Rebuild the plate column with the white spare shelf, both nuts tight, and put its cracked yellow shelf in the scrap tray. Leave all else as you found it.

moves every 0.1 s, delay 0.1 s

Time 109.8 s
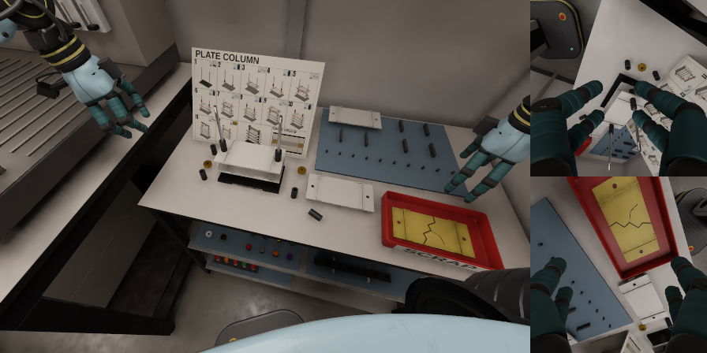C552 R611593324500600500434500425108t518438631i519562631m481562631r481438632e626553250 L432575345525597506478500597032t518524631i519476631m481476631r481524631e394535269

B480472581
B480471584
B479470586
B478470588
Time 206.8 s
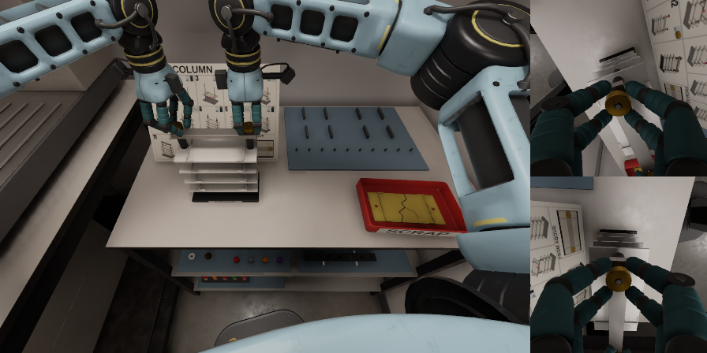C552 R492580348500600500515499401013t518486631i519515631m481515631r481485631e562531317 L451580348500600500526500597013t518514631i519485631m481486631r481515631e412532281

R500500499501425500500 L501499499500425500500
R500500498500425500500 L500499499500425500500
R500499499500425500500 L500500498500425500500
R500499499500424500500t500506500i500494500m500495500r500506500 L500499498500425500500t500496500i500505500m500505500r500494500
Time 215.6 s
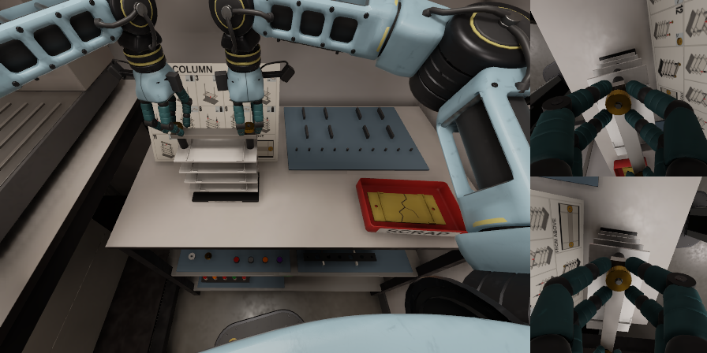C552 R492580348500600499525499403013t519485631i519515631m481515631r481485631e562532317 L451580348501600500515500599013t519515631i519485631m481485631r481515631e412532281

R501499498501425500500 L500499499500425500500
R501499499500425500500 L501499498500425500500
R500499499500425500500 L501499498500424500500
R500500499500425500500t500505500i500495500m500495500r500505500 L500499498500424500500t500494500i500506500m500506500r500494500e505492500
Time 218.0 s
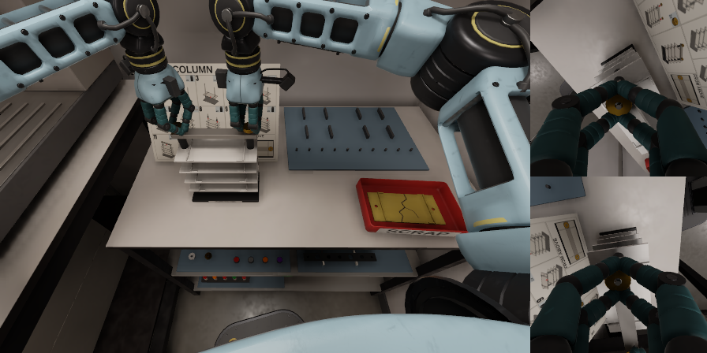C552 R492581348500600500476500403000t520496630i519507631m481504631r481497629e562531317 L451581348500600500561500579000t519505630i519494631m481494631r481506630e413533282

R501499499500575500500 L500499499501575500500
R501499499500575500500t499510495i500483491m500486491r500512493e497490497 L500499499501576500500t499492496i500516491m500515491r500485492
R501498499500576500500t499502498i500493496m500495496r500503498 L500498500500576500500t499499499i500507496m500506496r500494496
R501498499500563500500t499493500i500504499m500507499r500492501 L500498500500563500500t499507501i500496500m500495500r500505500
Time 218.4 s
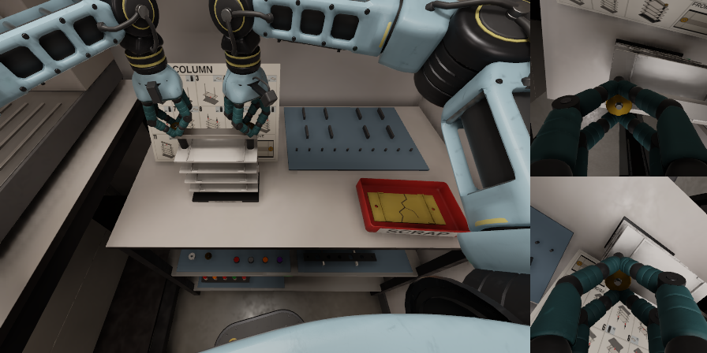C552 R492581348500600500418500443000t520496630i519507631m481504631r481497629e562529316 L451581348500600500598500520000t519505630i519494631m481494631r481506630e412535282

R502498498500542500500t499490500i500508500m500511501r500488502 L501498499500541500500t499509502i500492501m500491501r500508501
Rt499490501i500509501m500512502r500487503 L501498499t499509501i500492501m500491501r500508501
R502498498t499493501i500508501r500488503 L501498498500507500500t500506501m500492501r500506501
Rt500498500i500503500m500503500r500494501 L501499498t500502500i500497500m500497500r500504500
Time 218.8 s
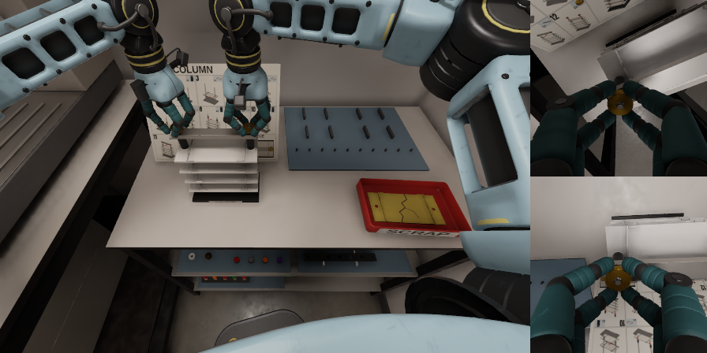C552 R492581347500600500400500505010t519487631i519513631m481512630r481489630e562526315 L451581348500600500590500456008t518513631i519488631m481488631r481513631e412535282

Rt500501500r500499500 Lr500501500
R499500499500496500500i500499500m500499500r500502499 L500500499500496500500t500499500r500499500
R500500499500477500500 L500500499500477500500
R500500498500455500500 L500499499500455500500
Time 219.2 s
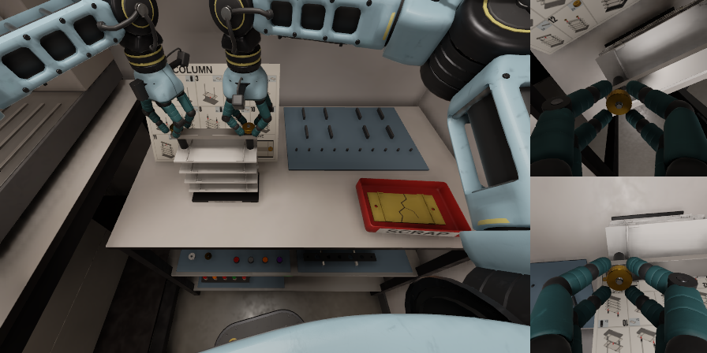C552 R492580348500600500400500506014t519485631i519516631m481515631r481484631e562526315 L451580348500600500589500455013t518515631i519485631m481485631r481516631e412536282

R501499498500437500500i500499500r500501500 L500499498500437500500
R501499498500429500500 L500499498500429500500
R501499499500426500500 L500500498500426500500
R500500499500425500500 L501500499500425500500e503495500
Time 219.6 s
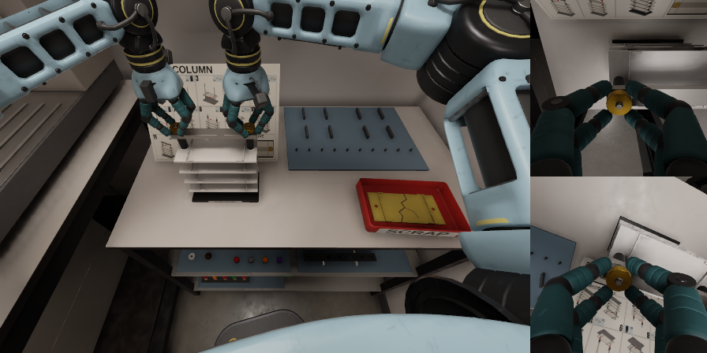C552 R492580347500600500412500452013t519485631i519515631m481514631r481485631e562528316 L451580348500600500600500509013t518515631i519485631m481485631r481515631e412535282

R500500499500425500500 L501499499500425500500
R500500499500425500500 L501499499500425500500
R500500499500425500500 L500499498500425500500
R500500498500425500500 L500499498500425501500
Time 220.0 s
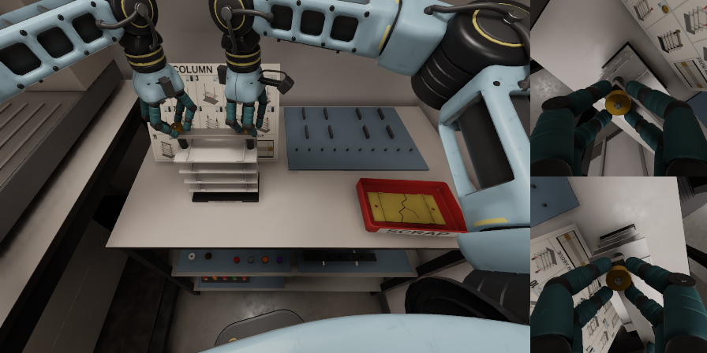C552 R492580348500600500475500403013t519485631i519515631m481514631r481486631e562531317 L451580348501600500562500579013t518514631i519485631m481485631r481515631e412533282

R500499498500425500500 L500499499500425501500
R500499498500425500500e499504501 L500499499500425500500
R501499499500425500500 L500500499500425500500
R501499499500424500500 L500500498500425500500e504492499
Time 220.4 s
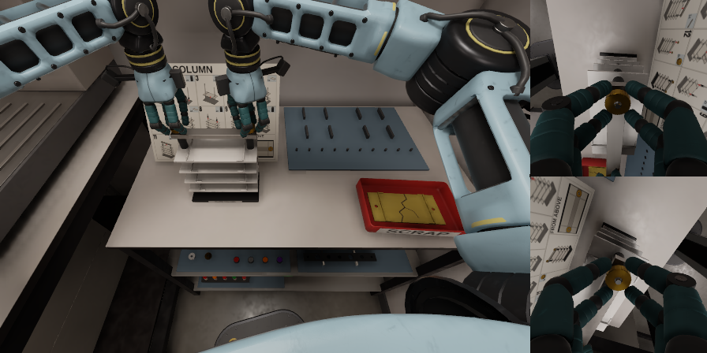C552 R492580347501600500553499415013t519485631i519515631m481514631r481486631e562533318 L451580348500600500485500599013t518514631i519485631m481485631r481515631e413532281

R501499499500424500500 L500499498500425500500
R501500498500425501500t500505500i500495500m500495500r500505500 L501499498500425500500t500494500i500505500m500505500r500494500
R500500498500425501500 L500499498500425500500
R500500499500425501500t500505500m500495500r500505500 L500499499500425500500t500494500i500505500r500494500
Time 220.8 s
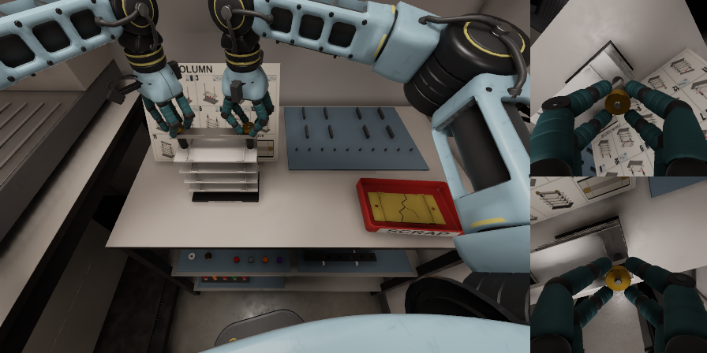C552 R492580348501600500598499482011t519486631i519514631m481514631r481486631e562534318 L451580348500600500417500556011t518514631i519486631m481486631r481514632e413529281

R500500499500425500500t500505500i500495500m500495500r500505500 L500500499500425500500t500494500i500506500m500505500r500494500
R500501499500432500500t500505500i500495500m500495500r500505500 L501501499500432500500t500499500i500506500m500505500r500494500
R501501499500470500500t500499500i500498500m500500499r500505500 L501501499500470500500t500498499i500504499m500501499r500498499
R501501499500515500500t500502499i500495498m500496498r500504498e500496499 L501501499500514500500t500494497i500507496m500507497r500493496
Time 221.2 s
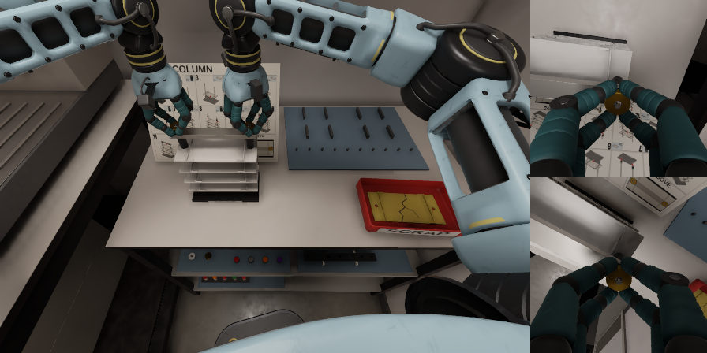C552 R492580348500600500581500558001t519493631i519510632m481508631r481491631e562536319 L451580348500600500402500479000t519508632i519492632m481491631r481507632e414527280

R501501499500551500500t500508496i500486494m500488494r500513494 L500501499500551500500t500489494i500511493m500513493r500487492
R500500499500568500500t500514494i500480490m500481491r500519490 L500500499500568500500t500487493i500516491m500517491r500482490
R500500499500573500500t500514494i500481490m500480490r500519490 L500500499500573500500t500488494i500518490m500517491r500481490
R500500498501575500500 L500499499500575500500
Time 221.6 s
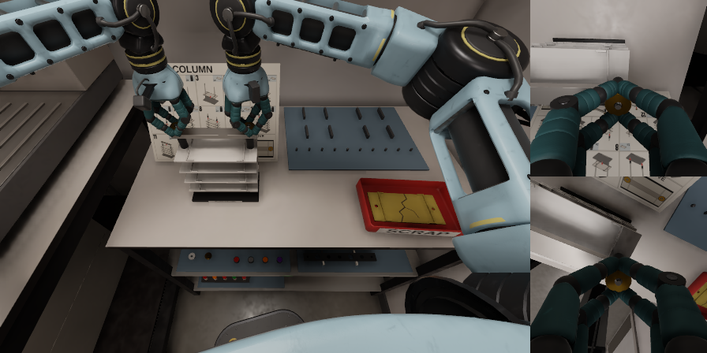C552 R492581348500600500595500532000t519495630i519506630m481506630r481495631e562535318 L451581348500600500400500508000t519505630i519493630m481494630r481505630e413528281

R500499499501575500500 L500499499500575500500m500515492
R500499499501575500500 L500499499500575500500r500485492
R500500499500575500500 L500499499500575500500
R501500499500575500500 L500499499500575500500
